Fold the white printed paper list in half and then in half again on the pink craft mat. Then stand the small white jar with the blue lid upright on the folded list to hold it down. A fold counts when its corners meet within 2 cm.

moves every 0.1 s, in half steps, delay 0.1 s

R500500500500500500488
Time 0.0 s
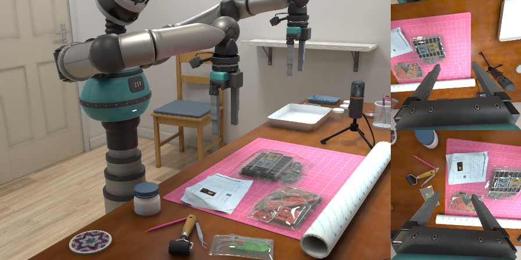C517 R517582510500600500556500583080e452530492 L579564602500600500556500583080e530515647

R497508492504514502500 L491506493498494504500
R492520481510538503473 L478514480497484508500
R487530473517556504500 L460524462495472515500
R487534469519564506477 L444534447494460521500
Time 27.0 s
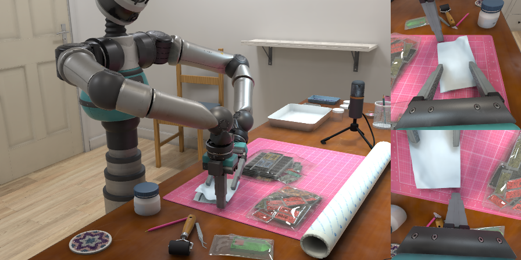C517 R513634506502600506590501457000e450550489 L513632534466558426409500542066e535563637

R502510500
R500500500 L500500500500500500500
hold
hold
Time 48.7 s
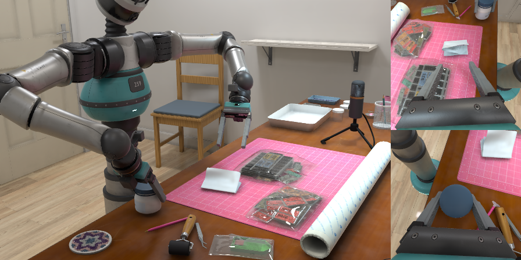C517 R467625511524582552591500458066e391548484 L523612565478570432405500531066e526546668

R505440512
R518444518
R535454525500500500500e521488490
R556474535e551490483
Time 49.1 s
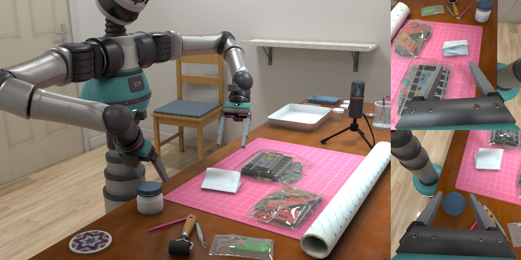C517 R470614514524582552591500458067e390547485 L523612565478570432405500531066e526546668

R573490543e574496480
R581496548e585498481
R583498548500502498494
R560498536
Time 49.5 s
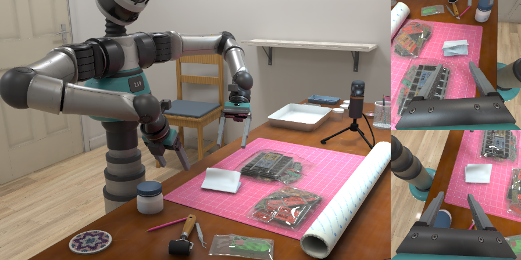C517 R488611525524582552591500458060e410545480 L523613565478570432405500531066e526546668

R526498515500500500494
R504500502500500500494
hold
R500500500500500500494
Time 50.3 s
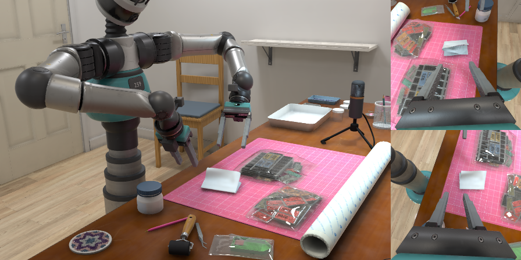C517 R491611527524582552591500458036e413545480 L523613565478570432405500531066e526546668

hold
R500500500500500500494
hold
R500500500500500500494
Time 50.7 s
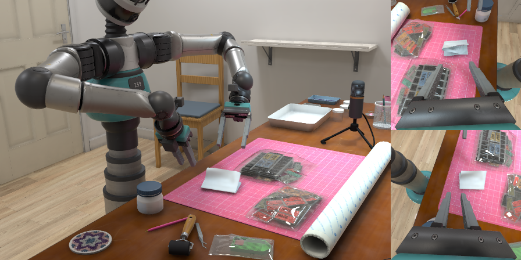C517 R491611527524582552591500458024e413545480 L523613565478570432405500531066e526546668

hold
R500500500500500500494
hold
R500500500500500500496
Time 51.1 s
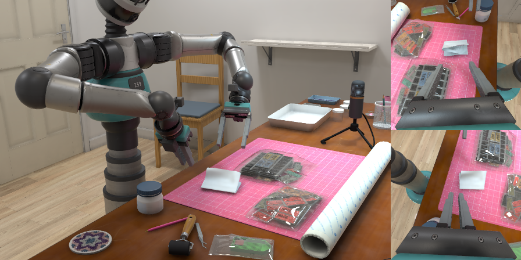C517 R491611527524582552591500458012e413545480 L523613565478570432405500531066e526546668

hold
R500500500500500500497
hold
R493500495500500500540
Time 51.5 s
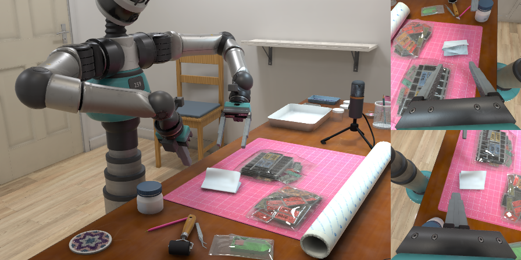C517 R491611527524582552591500458000e413545480 L523613565478570432405500531066e526546668

R478500480500500500540
R460502466500500500540
R447502453500500500540
R440502446500500500540
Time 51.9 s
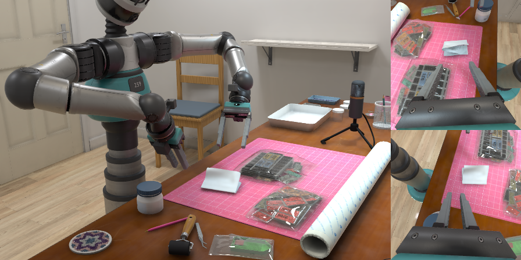C517 R484611520524582552591500458029e404546481 L523612565478570432405500531066e526546668

R438502442500500500540
R438504442500498500540
R438504444500498502533
R445502451500500502500
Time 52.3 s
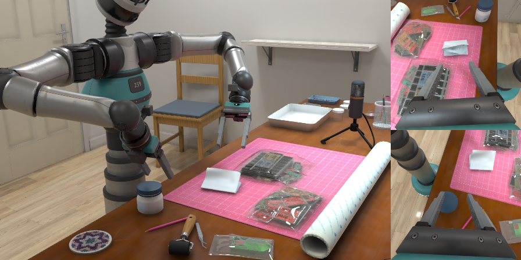C517 R470612508524582552591500459065e391546484 L523613565478570432405500531066e526546668

R458502462
R471502475
R487500487
hold
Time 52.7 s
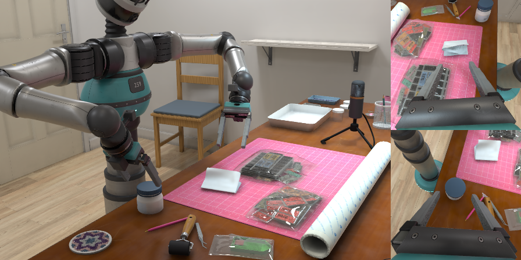C517 R463612501524582552591500458080e386546486 L523613565478570432405500531066e526546668

hold
R505516510
R508532517
R508538521
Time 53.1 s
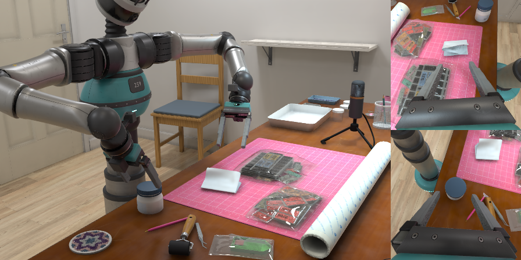C517 R464615503523582552591500459080e387546486 L523613565478570432405500531066e526546668

R510538521
R510536523
R510534521
R510532521
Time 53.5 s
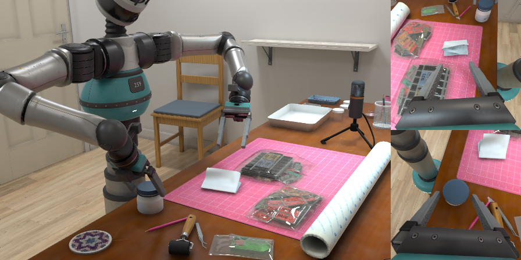C517 R466622508523582552591500459080e389548485 L523613565478570432405500531066e526546668

R510532521
R510532519e518504494
R508528517e518502494
R505516510 L500500500
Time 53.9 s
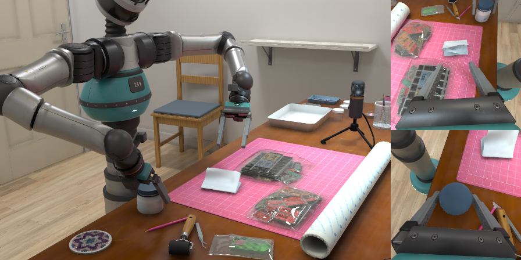C517 R468630513523582552591500459080e394550483 L523613565478570432405500531066e526546668

hold
hold
R500500500500500500493
hold
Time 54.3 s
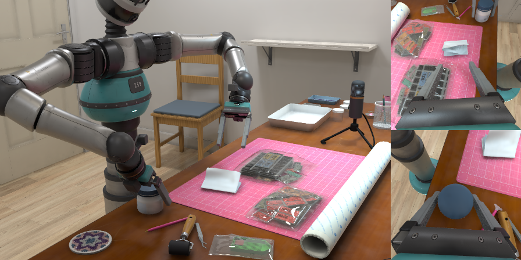C517 R468631513523582552591500459075e395550483 L523612565478570432405500531066e526547668

R500500500500500500493
hold
R500500500500500500493
hold
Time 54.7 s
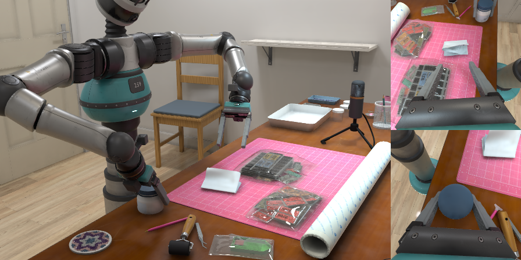C517 R468631513523582552591500459066e395550483 L523612565478570432405500531066e526547668

hold
hold
R500500500500500500493
R500500500500500500504
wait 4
R500480502
R503458506
R503444510
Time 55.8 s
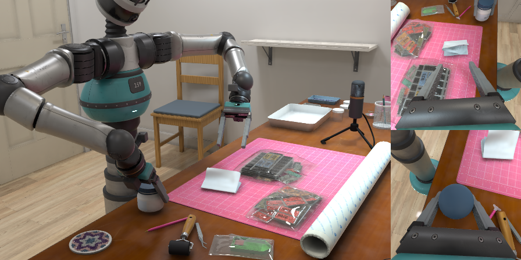C517 R468628513524582552591500458066e394549483 L523612565478570432405500531066e526547668

R507440511
R518446516
R530454523
R551472531
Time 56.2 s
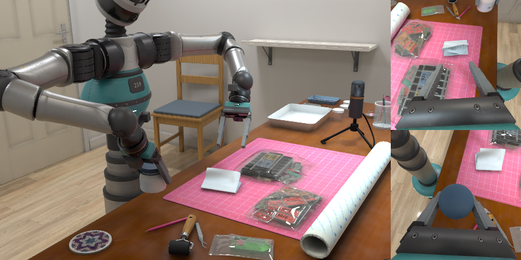C517 R472615517523582552591500459066e394546483 L523612565478570432405500531066e526547668

R568486539
R579494542e581494484
R583496544
R583496544
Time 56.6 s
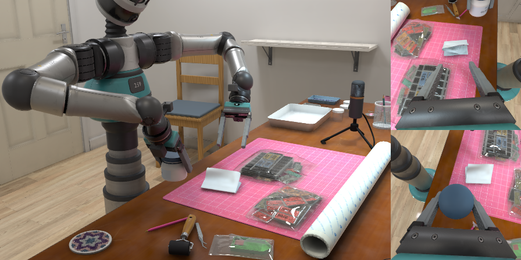C517 R486613525523582552591501459066e406546481 L523612565478570432405500531066e526547668

R581496544500502498500
R581496544
R577496542
R566496538
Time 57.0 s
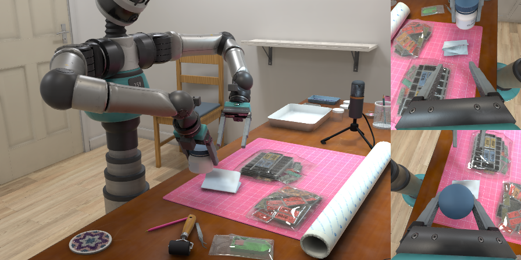C517 R506612536524582552591500458066e431546482 L523612565478570432405500531066e526547668

R551500531e558498516
R533510525e539498512
R518518518
R507514509
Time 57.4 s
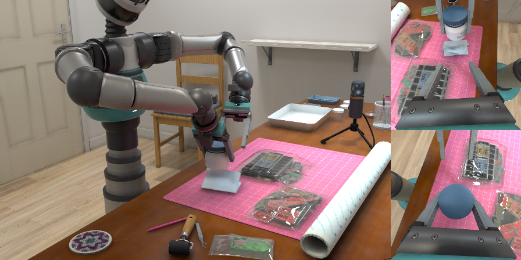C517 R514615542524582552591500458066e440547485 L523613565478570432405500531066e526547669

hold
R500500500
hold
R500502502
R501512506
R499522510
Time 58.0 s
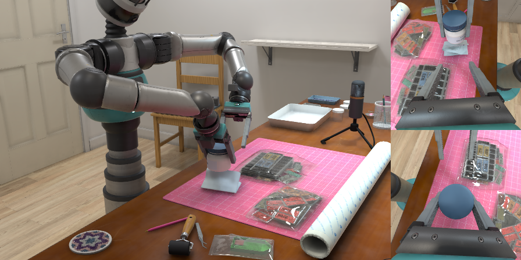C517 R515615542524582552591500458066e441547485 L523612565478570432405500531066e526547669

R501526510
R503526510
R503524510
R501524508
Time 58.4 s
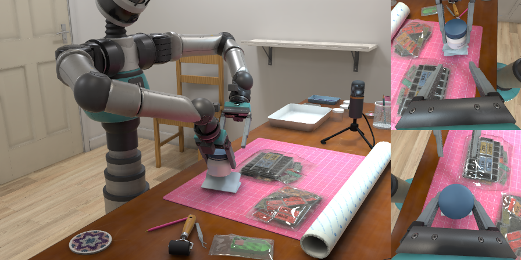C517 R515621545524582552591500458066e443551486 L523612565478570432405500531066e526547669

R503522506
R503522506
hold
R500504500
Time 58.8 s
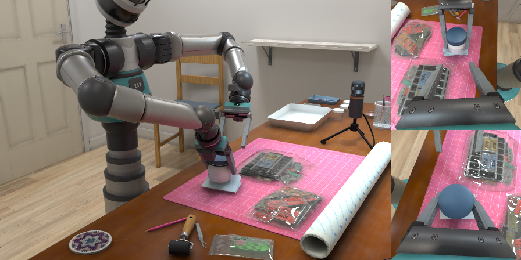C517 R515626546524582552591500458066e445553487 L523612565478570432405500531066e526547669

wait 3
R500500500
R500504500
R500508500
R500510500
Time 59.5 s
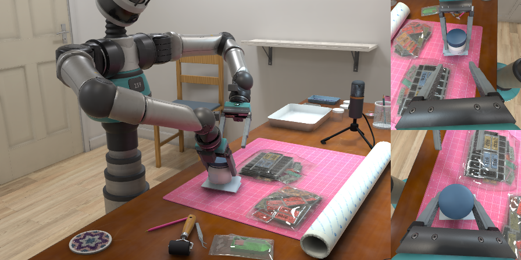C517 R515627546524582552591500458066e445553487 L523612565478570432405500531066e526547669

R500510500
R500508502
R500508502
R500508500
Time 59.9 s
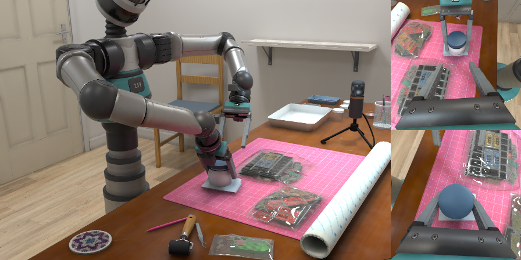C517 R516629547524582552591500458066e445555487 L523612565478570432405500531066e526547669

R500508500
R500510500
R500500500
hold
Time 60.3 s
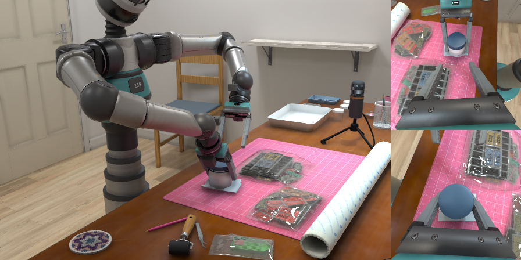C517 R516630547524582552591500458066e445555488 L523612565478570432405500531066e526547669

R500500500
hold
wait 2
R500500500500500500514
hold
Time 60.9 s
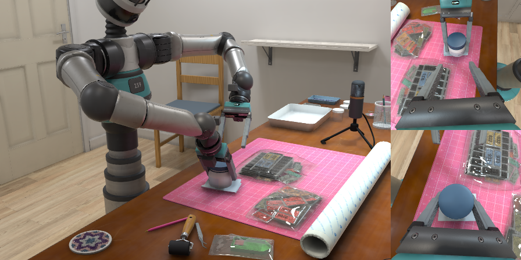C517 R516630547524582552591500458067e445555488 L523612565478570432405500531066e526547669

hold
hold
hold
hold
R498496498
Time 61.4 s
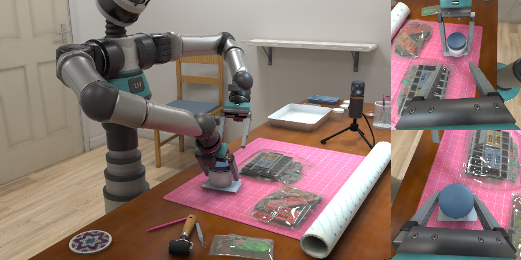C517 R516630547524582552591500458080e445555488 L523612565478570432405500531066e526547669

R493482489
R490468479
R489460473
R487456473 L500498502500500500504
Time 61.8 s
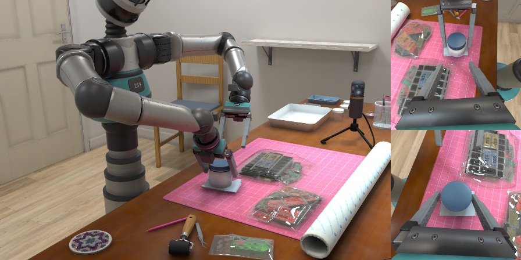C517 R514624543524582552591500458080e441552486 L523612565478570432405500531066e526547669

R487452473 L503490508
R485450473 L503480514500500500504
R485444473 L506478516
R487440473 L506478516500500500504
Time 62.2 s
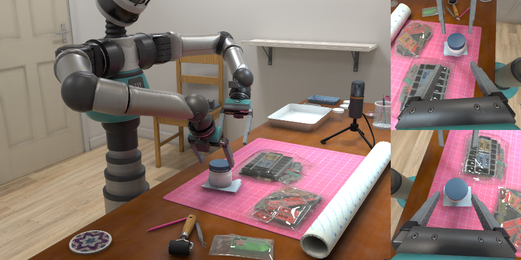C517 R511614537524582552591500458080e436548484 L524610567478570432405500531073e524546671

R489438475 L506478516
R490440479 L504478516500500500503
R490450483 L506478516
R493466487 L505482514
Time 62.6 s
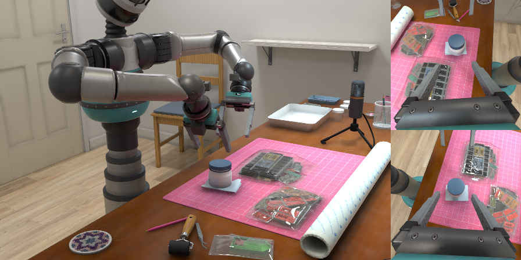C517 R509600532524582552591500458080e430542482 L525604571478570432405500531080e520545675

R497484494e498488500
R500496498e504492502 L500498500
hold
hold
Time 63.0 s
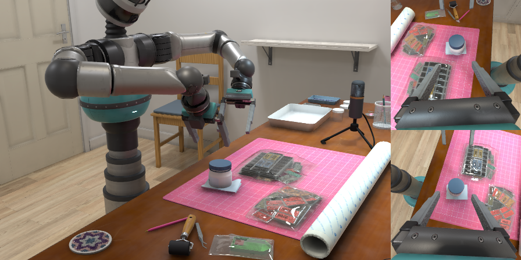C517 R508598531524582552591500458080e429541482 L526603572478570432405500531080e520545676

hold
hold
hold
hold
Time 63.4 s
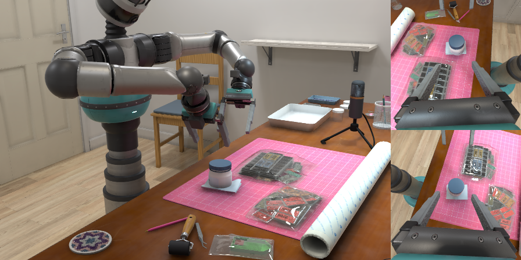C517 R508598531524582552591500458080e429541482 L526603572478570432405500531080e520545676

hold
hold
hold
hold
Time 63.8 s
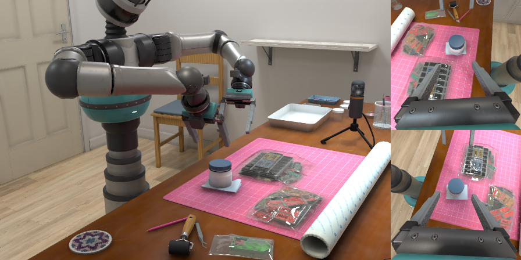C517 R508598531524582552591500458080e429541482 L526603572478570432405500531080e520545676

done
